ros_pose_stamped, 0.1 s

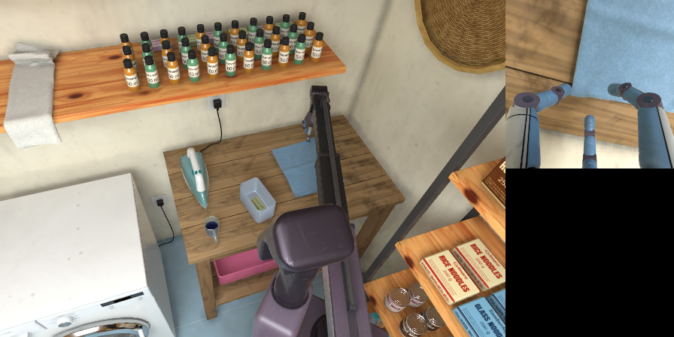R 947 383 64, -3 -6 -100, -52 86 -4, 63, tips 0 -40 146, 34 20 147, -34 19 147. Camera -288 156 1250, 59 25 -77, 44 -90 4
pose: {position: {x: 0.9466, y: 0.3830, z: 0.0640}, orientation: {x: 0.268, y: -0.963, z: 0.025, w: 0.023}}
gripper: {position: 0.0625}
thumb: {thumb_x: 0.0000, thumb_y: -0.0396, thumb_z: 0.1464}
index: {index_x: 0.0339, index_y: 0.0196, index_z: 0.1469}
middle: {middle_x: -0.0339, middle_y: 0.0194, middle_z: 0.1469}

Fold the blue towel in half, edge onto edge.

pose: {position: {x: 0.9338, y: 0.3693, z: 0.0638}, orientation: {x: 0.218, y: -0.976, z: 0.022, w: 0.016}}
gripper: {position: 0.0624}
thumb: {thumb_x: 0.0000, thumb_y: -0.0394, thumb_z: 0.1464}
index: {index_x: 0.0340, index_y: 0.0198, index_z: 0.1465}
middle: {middle_x: -0.0342, middle_y: 0.0197, middle_z: 0.1466}
